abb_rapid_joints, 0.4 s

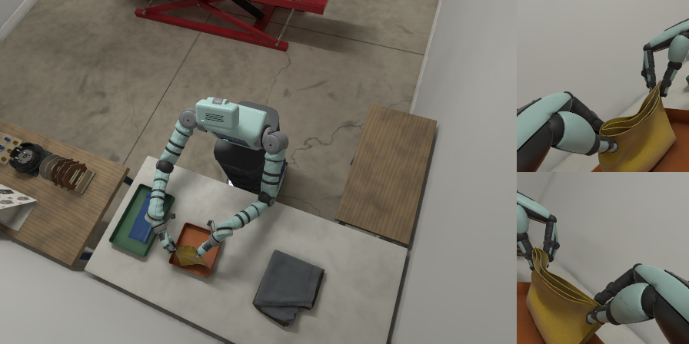R joints 67 31 -25 64 89 -45 0, 736 -81 118, 26 55 -80, 77 38 51, 0, tips 13 31 106, 19 44 106, 1 43 107. L joints 60 15 -13 79 45 -60 33, 715 37 120, 36 -41 -84, -85 21 -48, 0, tips 11 -32 106, 15 -45 106, 4 -44 107. Torso joints 172. Base. Camera 691 503 1580, -30 -21 -93, -35 93 -10
T_ROB_R: MoveAbsJ [66.5,31.0,-24.9,63.5,89.1,-45.2,-0.2], vmax, fine, tool0;
T_ROB_R: g_MoveTo 0.0;
T_ROB_R: Set_thumb [12.9,31.3,106.4];
T_ROB_R: Set_index [19.0,44.4,106.2];
T_ROB_R: Set_middle [0.9,43.0,106.8];
T_ROB_L: MoveAbsJ [60.0,15.4,-12.8,79.3,44.8,-60.1,33.2], vmax, fine, tool0;
T_ROB_L: g_MoveTo 0.0;
T_ROB_L: Set_thumb [11.2,-31.8,105.9];
T_ROB_L: Set_index [14.7,-44.8,106.0];
T_ROB_L: Set_middle [3.6,-44.0,106.8];
Set_torso [172.2];
Set_base [0.0,0.0,0.0];

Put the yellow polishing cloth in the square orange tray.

T_ROB_R: MoveAbsJ [62.9,32.2,-26.3,69.7,82.4,-42.8,6.9], vmax, fine, tool0;
T_ROB_R: Set_thumb [15.3,59.1,95.4];
T_ROB_R: Set_index [16.1,28.5,99.6];
T_ROB_R: Set_middle [3.7,33.5,101.5];
T_ROB_L: MoveAbsJ [57.8,16.4,-13.3,81.2,47.4,-59.7,31.2], vmax, fine, tool0;
T_ROB_L: Set_thumb [14.6,-56.6,95.6];
T_ROB_L: Set_index [16.1,-29.0,99.1];
T_ROB_L: Set_middle [3.9,-34.9,102.0];
